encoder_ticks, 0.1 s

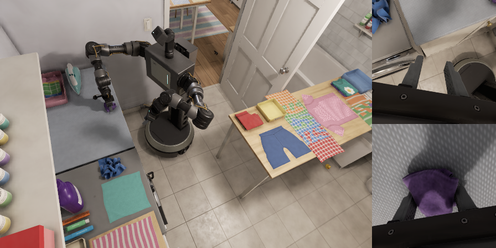R joints 104 24 -119 106 -64 6 10, 504 -192 853, 0 0 -100, -34 -94 0, 55. L joints 117 53 -88 134 -71 8 122, 466 220 1070, 35 -35 -87, -80 -59 -9, 38. Torso joints 678. Base. Camera 924 897 2238, -45 -34 -83, -70 71 9
3231,2321,694,3255,1315,2119,2159,55,3375,2650,1043,3569,1238,2143,3441,38,678,0,0,2048

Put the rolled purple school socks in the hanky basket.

3231,2320,694,3254,1315,2119,2159,50,3375,2650,1043,3569,1238,2143,3441,38,678,0,0,2048
